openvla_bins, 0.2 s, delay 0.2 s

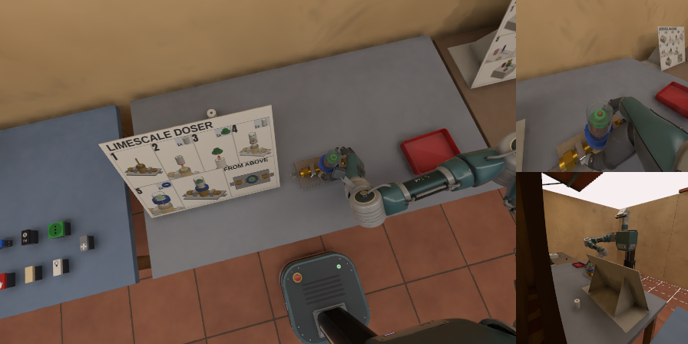R 218 -24 793, -44 -7 90, 58 -79 22, 73, tips 15 2 124, 23 90 125, 7 91 125, -10 40 66, -22 39 60. Base. Camera 832, -1 -27 -96

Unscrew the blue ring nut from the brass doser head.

128 128 128 128 128 128 99 128 133 128 128 128 128 128 127 128 128 128 128 128 128 128 128 128 128
